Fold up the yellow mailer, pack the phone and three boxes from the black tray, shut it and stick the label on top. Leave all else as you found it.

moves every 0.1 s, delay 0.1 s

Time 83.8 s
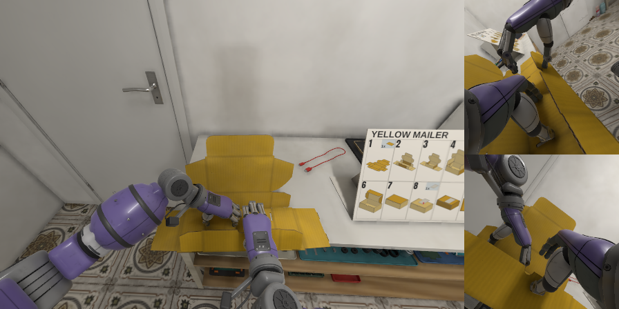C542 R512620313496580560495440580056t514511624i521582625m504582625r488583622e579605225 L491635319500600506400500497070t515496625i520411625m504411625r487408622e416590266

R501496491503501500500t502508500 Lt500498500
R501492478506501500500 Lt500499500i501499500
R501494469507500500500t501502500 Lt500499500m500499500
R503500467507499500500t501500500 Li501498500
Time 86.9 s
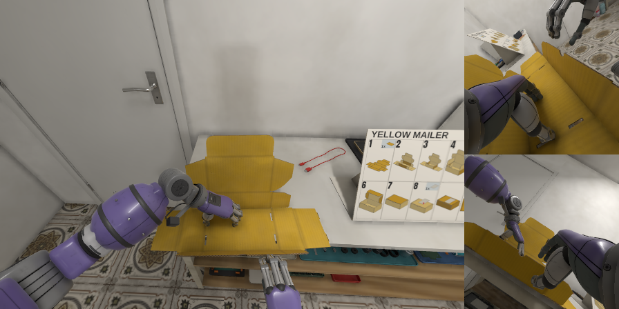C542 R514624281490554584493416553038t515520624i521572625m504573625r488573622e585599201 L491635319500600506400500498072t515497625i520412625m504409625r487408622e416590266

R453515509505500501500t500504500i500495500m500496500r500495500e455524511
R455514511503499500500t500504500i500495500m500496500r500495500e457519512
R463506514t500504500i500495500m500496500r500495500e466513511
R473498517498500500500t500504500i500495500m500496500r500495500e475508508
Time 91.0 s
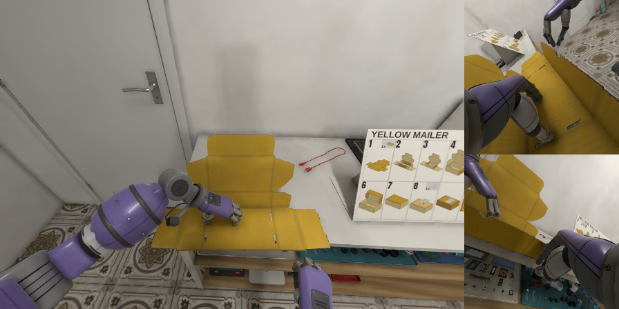C542 R542632283508587549528451582003t515538624i521556625m504556625r488556622e591592193 L491635319501600506400501498072t512497625i519411625m504409625r487408622e416590266

Rt500491500i500509500m500509500r500509500
Rt500486500i500514500m500514500r500513500
Rt500487500i500512500m500513500r500512500
hold
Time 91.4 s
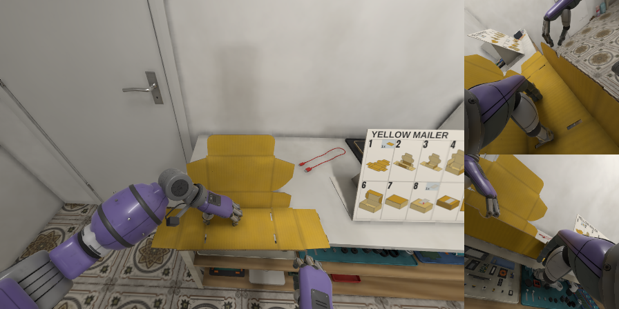C542 R542632284508587549528451582024t515528624i521566625m504567625r488567622e591592193 L491635319501600506400501498072t512497625i519411625m504409625r487408622e416590266

Ri500503500
hold
hold
R500500503
R498497513499501501500
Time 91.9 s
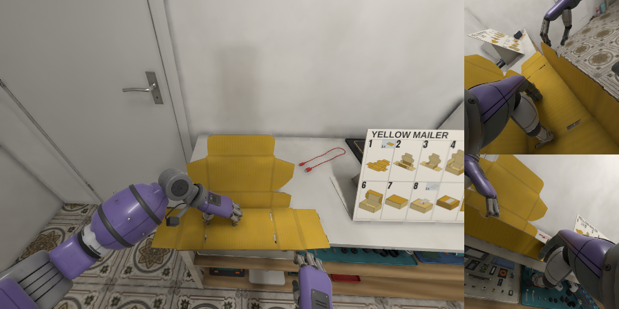C542 R542632284508587549528451582035t515522624i521571625m504572625r488572622e591593194 L491635319501600506400501498072t512497625i519411625m504409625r487408622e416590266

R496493525496502502500
R497489532491501503500
R497488533487499504500
R492488528485498504500
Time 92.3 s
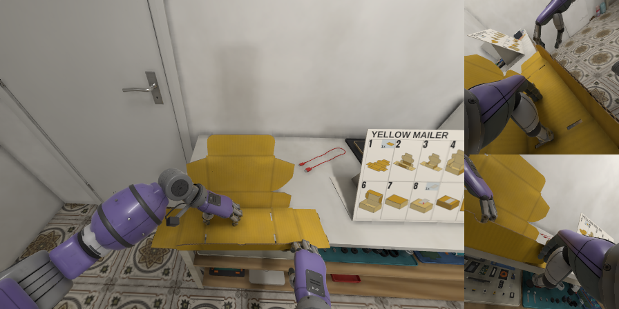C542 R541629294505591541531459586034t515522624i521570625m504572625r488572622e587599204 L491635319501600506400501498072t512497625i519411625m504409625r487408622e416590266

R485491520486498504500
R478495512491499503500i501507501
R474499507495499501500i501508502
R474501504i502510502
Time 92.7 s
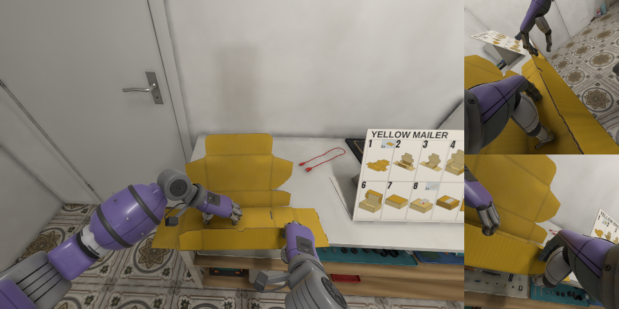C542 R534626300501597525531476592032t515522624i520566624m504572625r488572622e579605216 L491635319503600506400503498072t512497625i519411625m504409625r487408622e416591266

R477501502499500500500i501507501 Lt504501500i501498500m500499500
R482501501 Lt505501500
R490501501 Lt506501500
R502501501 Lt507501500i501499500
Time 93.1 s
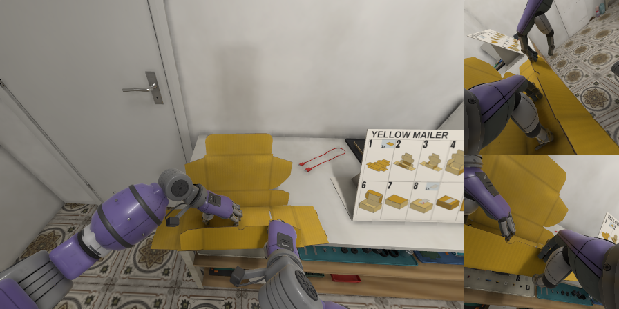C542 R525626300501597524531477592036t515522624i521573626m504572625r488572622e572607218 L492636319501600506400501498074t511498624i520409625m504408625r487408622e416590266

R513501501 Lt508501500
R524501501i501502500 Li501498501
R532501500501500500500 Lt509502501
R534502500
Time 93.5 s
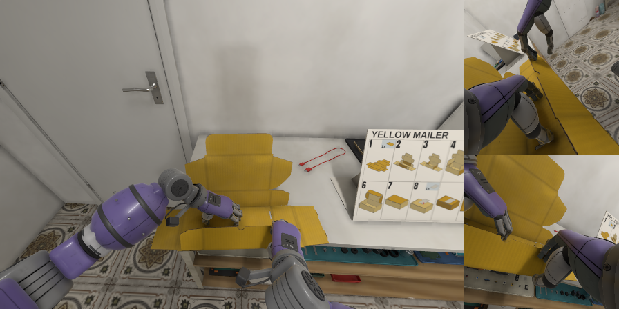C542 R532626300500597524531477592035t515522624i522573625m504572625r488572622e581604215 L492636319501600506400501498075t512498624i521408625m504408625r487408622e416590266

R533502500501500500500i500502501 Lt509502501
R523501503502497502500i499502501 Lt510502501
R511499506503493503500e531480503
R499497510504490504500e549464535 Lt511503500i500497499
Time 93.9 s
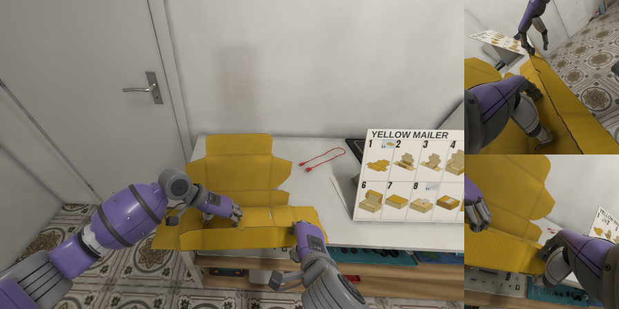C542 R543626300498596527528475593035t515522624i521571626m504572625r488572622e594596213 L491635319501600506400501498074t513498625i521409626m504408625r487408622e416590266

R506500507502493504500e562442555
R514503503500497502500e547443547
R512503501e525462529 Lt511503500
R506502501e511481516 Lt511503500
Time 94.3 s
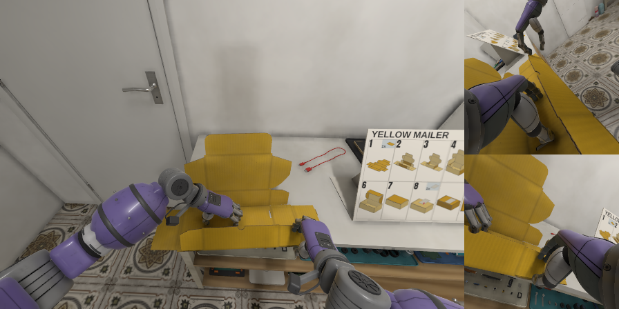C542 R546625302491595530521472594035t515522624i521571626m504572625r488572622e613576231 L491635319501600506400501499075t514498624i521409625m504408625r487408622e416590266

Li500497500
Lt512503500
hold
R500501498502500498500t500497500i500508500m500503500r500504500 Li500496500
